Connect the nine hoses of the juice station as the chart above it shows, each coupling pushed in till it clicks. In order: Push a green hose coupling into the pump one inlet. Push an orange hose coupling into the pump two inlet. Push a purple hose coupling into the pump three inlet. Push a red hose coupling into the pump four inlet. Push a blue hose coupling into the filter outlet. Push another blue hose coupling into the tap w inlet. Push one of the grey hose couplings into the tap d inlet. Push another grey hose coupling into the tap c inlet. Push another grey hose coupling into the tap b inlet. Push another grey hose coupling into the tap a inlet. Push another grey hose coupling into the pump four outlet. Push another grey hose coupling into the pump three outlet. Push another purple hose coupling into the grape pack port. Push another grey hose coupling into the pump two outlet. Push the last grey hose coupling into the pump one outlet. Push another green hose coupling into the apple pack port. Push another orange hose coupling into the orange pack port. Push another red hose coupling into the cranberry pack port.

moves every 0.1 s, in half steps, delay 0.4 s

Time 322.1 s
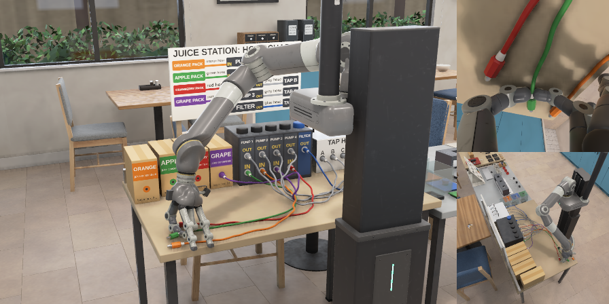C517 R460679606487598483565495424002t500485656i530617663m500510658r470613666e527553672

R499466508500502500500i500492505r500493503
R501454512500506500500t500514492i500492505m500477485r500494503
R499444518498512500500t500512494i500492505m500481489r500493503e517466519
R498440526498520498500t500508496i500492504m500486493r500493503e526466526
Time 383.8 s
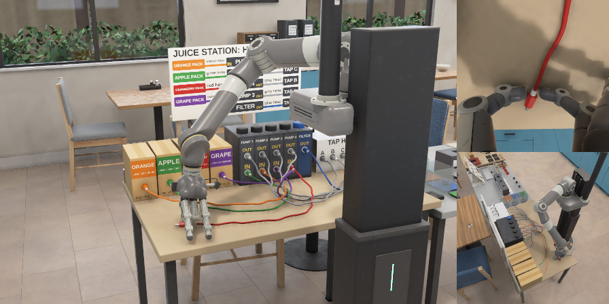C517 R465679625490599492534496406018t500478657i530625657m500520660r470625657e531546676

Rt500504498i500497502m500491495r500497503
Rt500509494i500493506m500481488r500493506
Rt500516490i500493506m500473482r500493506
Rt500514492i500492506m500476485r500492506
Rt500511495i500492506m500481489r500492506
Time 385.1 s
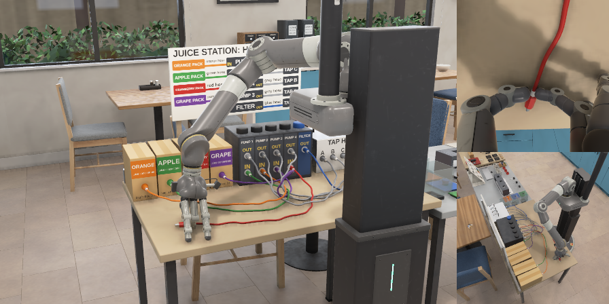C517 R466679624490599491535495406006t500483656i530616664m500513659r470607670e532546676

R504436522498514500500t500506497i500492505m500487493e529460522
R506432532496520500500t500508497i500496502m500485492r500497501e538460527
R507434541496526500500t500510495i500500499m500482489r500498501e546458529
R509440545494530500500t500512494i500501499m500479487
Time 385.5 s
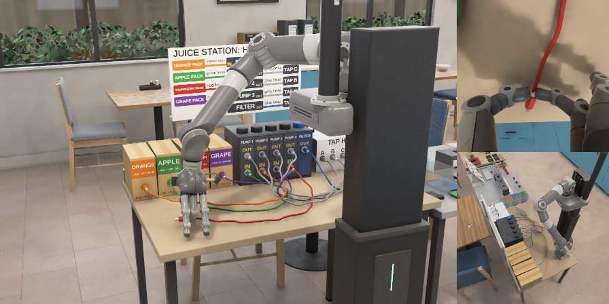C517 R466672625490599491532495406006t500484656i530605672m500513660r470599675e534539679

R511448547494534500500t500513493i500498500m500477486r500499500
R511460549494534502500t500515491i500496502m500475483
R509470547494534502500t500516490i500496502m500472481
R507480545494534502500i500496502e543500521
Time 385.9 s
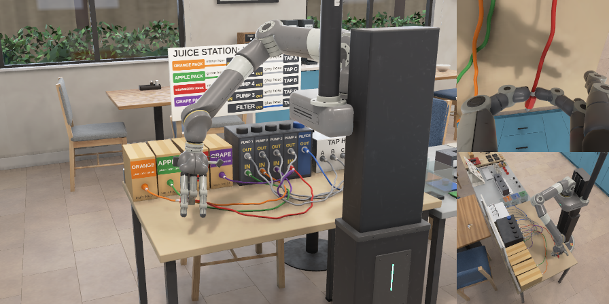C517 R467657633488599491516493401006t500483657i530600674m500513660r470595677e544530685

R507486543494534502500
R507492541496534504500
R509494541496534504500
R509492541496534504500
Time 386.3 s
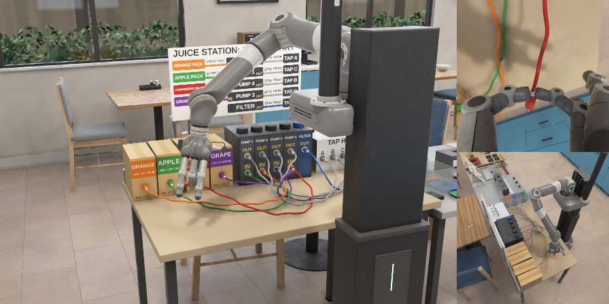C517 R469649643484598490492489401005t500484657i530597675m500513660r470594677e552526689

R509492543496536504500
R511498543496534504500e537510513
R511506545496534504500e537516513
R511518549498534506500e537524513
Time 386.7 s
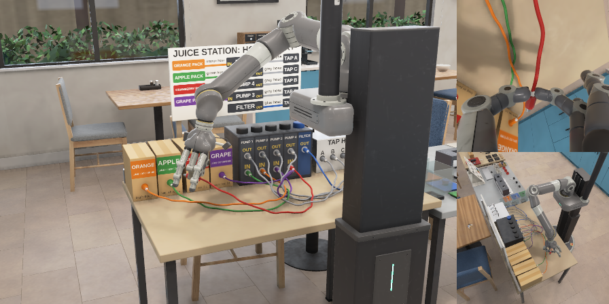C517 R470647652480597491467484407005t500484657i530595677m500513660r470594676e561526693

R510530555498532506500e531526510
R512544561498530504500e531536510
R512554565498528504500
R508556563500522504500
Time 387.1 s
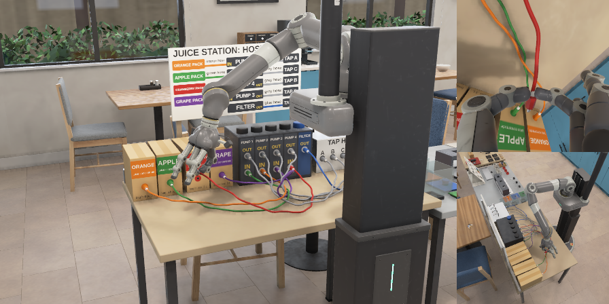C517 R473647663474596494441479422005t500484657i530594677m500512660r470594676e571530696

R506554559500518504500
R499544550500512502500
R495534542502508502500
R492524532502504502500
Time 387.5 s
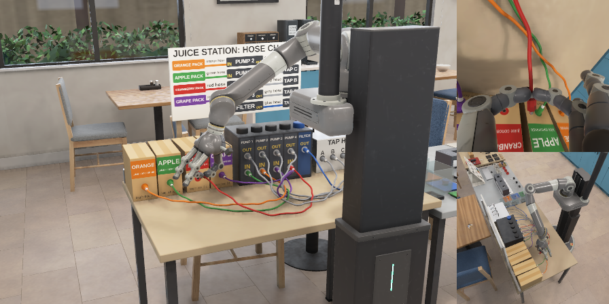C517 R475655675470595498427476436001t500485656i530594677m500509659r470594676e576536697

R492516522e496522498
R495508516t500513493i500498500m500479487r500499500
R497504510t500510496i500496501m500484491r500496502
R500502504t500507497m500488494
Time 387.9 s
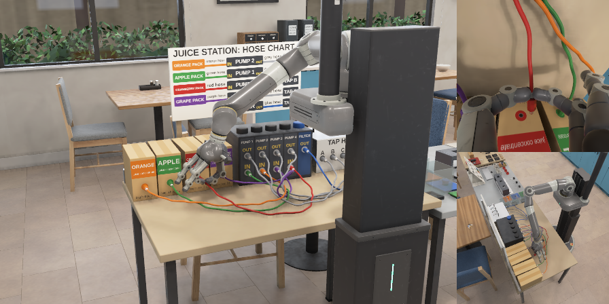C517 R475666687469595501421475444001t500485656i530594677m500510659r470594676e576545697

Ri500500501r500499500
Rt500508496i500502500r500502499
hold
R500498500500502500500
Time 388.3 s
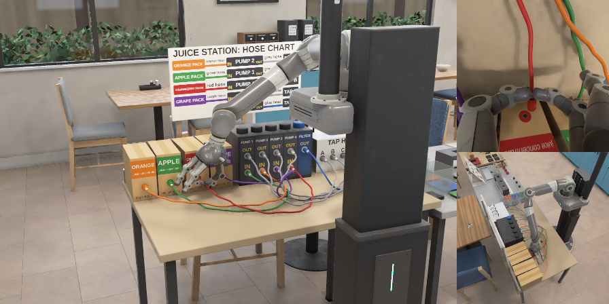C517 R473668690468595501421474444002t500485657i530591677m500510660r470592677e576547697

R500498502498508498500
R500496504496516498500i500501499r500502499
R500496506494520498500
R499496508494518498500t500509496m500486492
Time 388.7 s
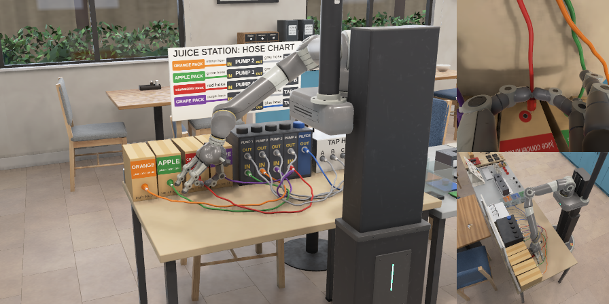C517 R474668690468595501421475444002t500485657i530593677m500510660r470592677e576547697

R497500510498510500500t500511495i500501499m500483490
R495502508500504500500t500510495m500484490r500499500
R495504508t500508496i500499500m500487492
R495502508i500500501
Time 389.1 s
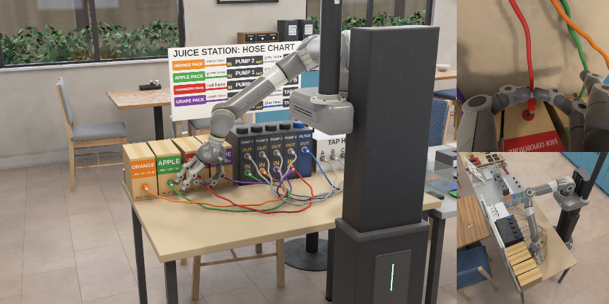C517 R474668691470595502415474455002t500485657i530594677m500510660r470594676e576547697

R495500508502498502500r500501500
R496496506504498502500
R496494506506496502500t500510495i500500499m500484491
R492492505506496504500t500512493m500481488
